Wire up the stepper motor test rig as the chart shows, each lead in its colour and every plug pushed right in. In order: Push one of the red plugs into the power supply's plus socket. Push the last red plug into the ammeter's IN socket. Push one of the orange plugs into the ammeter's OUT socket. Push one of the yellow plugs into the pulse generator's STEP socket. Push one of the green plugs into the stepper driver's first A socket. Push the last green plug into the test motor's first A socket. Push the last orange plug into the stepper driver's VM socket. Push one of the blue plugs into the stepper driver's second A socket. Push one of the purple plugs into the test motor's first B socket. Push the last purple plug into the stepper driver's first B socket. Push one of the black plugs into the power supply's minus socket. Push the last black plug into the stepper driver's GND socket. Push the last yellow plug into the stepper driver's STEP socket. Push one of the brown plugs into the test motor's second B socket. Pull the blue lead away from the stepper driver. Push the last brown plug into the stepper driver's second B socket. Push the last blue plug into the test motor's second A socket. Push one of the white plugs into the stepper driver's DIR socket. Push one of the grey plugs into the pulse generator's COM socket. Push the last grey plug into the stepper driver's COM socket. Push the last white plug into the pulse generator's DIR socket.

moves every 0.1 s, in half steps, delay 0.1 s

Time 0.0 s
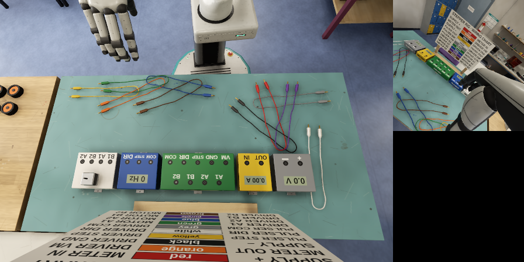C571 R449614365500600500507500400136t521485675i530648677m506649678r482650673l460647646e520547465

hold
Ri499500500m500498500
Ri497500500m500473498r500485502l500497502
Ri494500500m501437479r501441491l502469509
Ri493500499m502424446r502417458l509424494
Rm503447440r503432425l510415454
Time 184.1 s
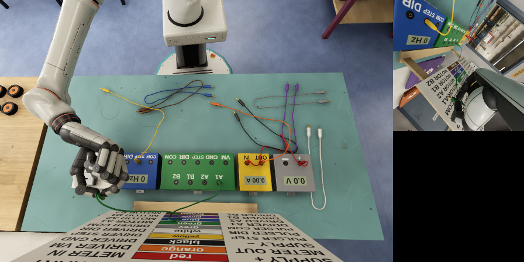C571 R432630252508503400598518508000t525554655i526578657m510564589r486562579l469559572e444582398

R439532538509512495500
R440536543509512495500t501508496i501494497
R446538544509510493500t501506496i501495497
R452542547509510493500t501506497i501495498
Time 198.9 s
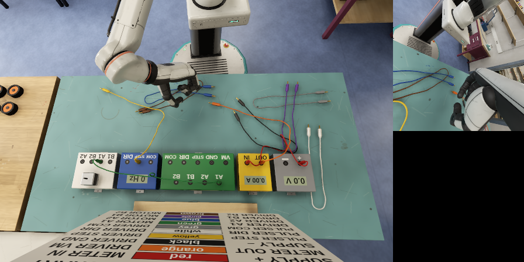C571 R485667337526592470560510580005t525548654i526586656m509562606r486557594l470556584e487576420

R535510506515488521500
R537510506515488521500
R537512506515488521500
R537514506514488523500
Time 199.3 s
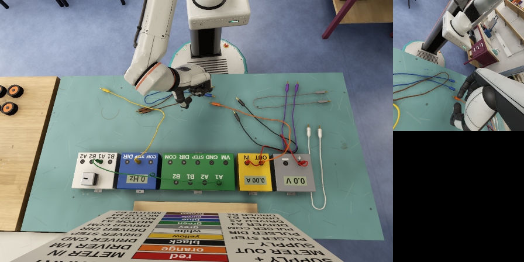C571 R492670339513598482550509586005t525548654i526586656m509562606r486557594l470556584e494579416

R537512506514488523500
R539512509514488523500
R541514509512490522500
R541518509512490524500
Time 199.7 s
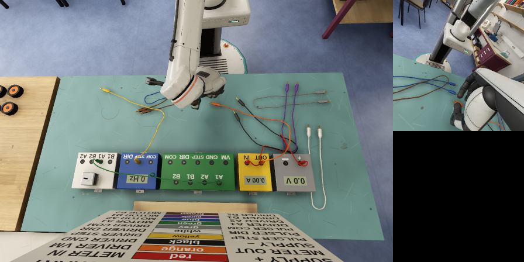C571 R500673340497600494540507591005t525548654i526586656m509562606r486557594l470556584e503582412

R541524509512490524500
R541528509512488524500
R541534509510488522500
R542538505509490520500
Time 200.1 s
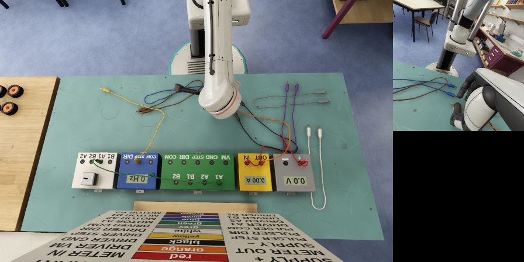C571 R508679342479598502531505595005t525548654i526586656m509562606r486557594l470556584e513589407

R535542506508492512500
R527544507508494503500
R513538504
R504528503502498498500
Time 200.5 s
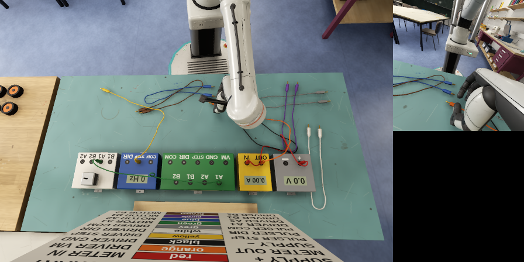C571 R514688344471595506525501597005t525548654i526586656m509562606r486557594l470556584e518596403

R499512504502500498500
R500502502
hold
hold
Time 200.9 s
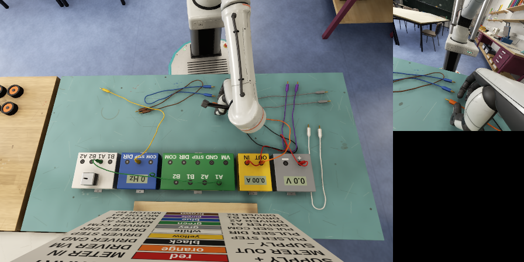C571 R515691344471596507525500597005t525548654i526586656m509562606r486557594l470556584e518598403

hold
hold
R498498502
R496500501
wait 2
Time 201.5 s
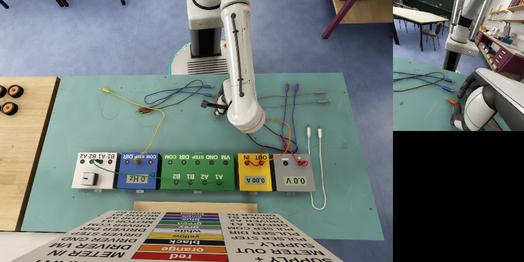C571 R514691344471596507525500597005t525548654i526586656m509562606r486557594l470556584e518598403

hold
R497500504
R497502504
R497506504
R497510504
R495514503
